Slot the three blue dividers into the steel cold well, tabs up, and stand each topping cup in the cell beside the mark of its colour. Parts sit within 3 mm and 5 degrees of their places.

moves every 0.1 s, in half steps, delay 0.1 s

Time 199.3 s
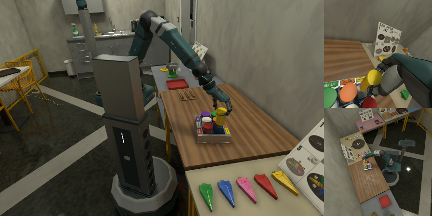C530 R571626454513598512566501425046t515515624i521576625m504576625e485522508

hold
hold
R498512499496496501500
R496524499494494501500
R498534500496494501500
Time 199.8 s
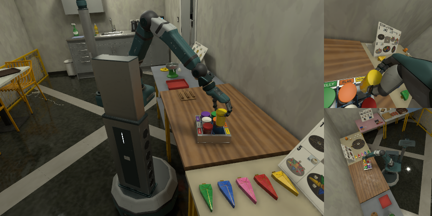C530 R570628453512599511567500426046t515515624i521576625m504576625e486522507

R498538500
R500542500
R500542498498500499500
R500542498
R500540498500500500500
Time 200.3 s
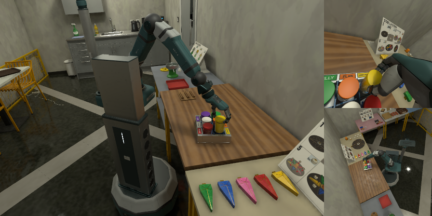C530 R570640453512599509569498427046t515515624i521576625m504576625e491526503

R498534500
R498522500
R498510500
hold
hold
